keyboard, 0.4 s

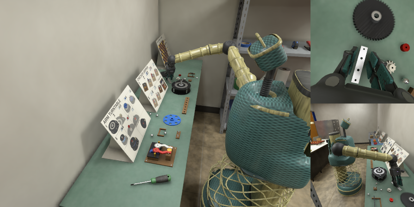R 117 848 1820, -8 91 42, 98 -1 21, 36. Base. Camera 885, -1 53 84, 100 2 0

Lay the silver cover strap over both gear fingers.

> f8 s1 x8
